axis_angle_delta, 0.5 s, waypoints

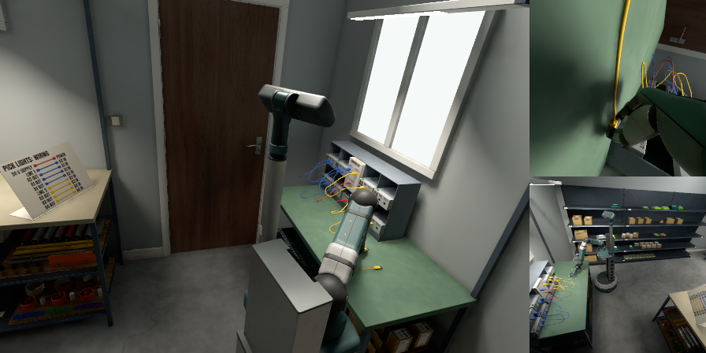R 636 350 13, 85 -13 -51, 9 99 -10, 1, tips 15 37 124, 16 62 126, 6 44 66. Base. Camera -440 -445 918, 45 79 -41, 89 -45 10

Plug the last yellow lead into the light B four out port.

position: 0.3 0.2 5.2; rotation: 0.21 0.01 0.98 0.7; gripper: 0.0; thumb: 0.2 0.9 -0.3; index: 0.1 -1.0 -0.3; middle: 0.0 0.1 -0.3
